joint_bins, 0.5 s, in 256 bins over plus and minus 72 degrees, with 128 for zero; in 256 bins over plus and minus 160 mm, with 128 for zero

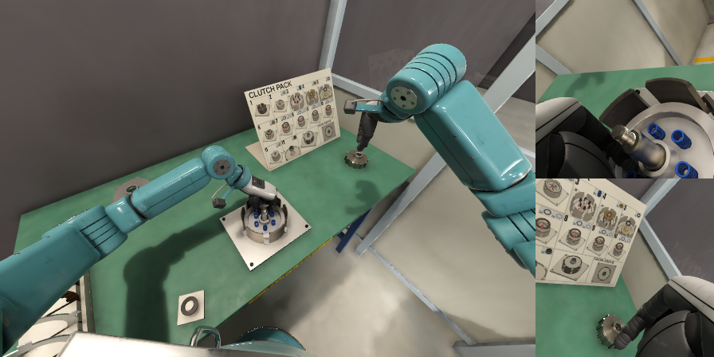R joints 69 30 -44 106 34 -106 54, 557 -190 248, 4 -1 -100, 98 -17 4, 9, tips 15 30 125, 15 63 126, 6 44 74. L joints 51 28 -56 94 69 -68 -30, 463 52 44, 0 0 -100, -19 98 0, 2, tips 15 -35 125, 16 -58 126, 6 -44 69. Torso joints 341. Base. Camera 135 8 546, 67 7 -74, 10 -100 0

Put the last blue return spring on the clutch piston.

128 128 128 128 128 128 128 23 128 128 128 128 128 128 128 128 128 128 128 128 128 128 128 128 15 127 134 129 127 122 129 128 128 128 128 128 128 128
